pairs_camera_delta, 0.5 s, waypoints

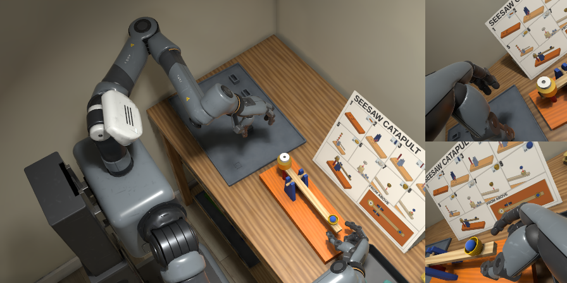R 370 262 1523, -43 -44 79, 90 -27 34, 31, tips 17 14 124, 26 79 125, 6 44 74, -13 41 66. L 133 -47 1589, 11 54 83, -85 49 -21, 70, tips 17 -3 124, 28 -90 125, 6 -90 124, -13 -40 67. Camera 1562, -11 -55 -83

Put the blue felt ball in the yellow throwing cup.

R: position x=+6 y=+8 z=-12 thumb thumb_x=+0 thumb_y=+0 thumb_z=+0 index index_x=+0 index_y=+0 index_z=+0 middle middle_x=+0 middle_y=+0 middle_z=+0 ring ring_x=+0 ring_y=+0 ring_z=+0 | L: position x=+0 y=+0 z=+0 grip=-1 thumb thumb_x=+0 thumb_y=+0 thumb_z=+0 index index_x=+0 index_y=+0 index_z=+0 middle middle_x=+0 middle_y=+0 middle_z=+0 ring ring_x=+0 ring_y=+0 ring_z=-1
